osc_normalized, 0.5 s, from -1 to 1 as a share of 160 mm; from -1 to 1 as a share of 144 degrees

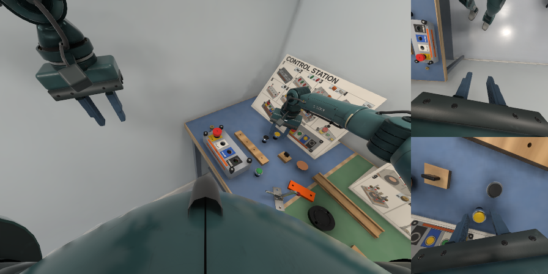R 574 -339 894, 0 0 -100, 51 86 0, 46. L 362 216 1194, 0 0 -100, -34 94 0, 33. Base. Head 0 50. Camera 106 0 1429, 64 0 -77, 0 -100 0

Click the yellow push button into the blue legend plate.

[-0.001, -0.002, 0.002, 0.000, 0.000, 0.000, 0.99, 0.000, 0.000, 0.000, 0.000, 0.000, 0.000, 0.39, 0.000, 0.000, 0.000, 0.000, 0.000]
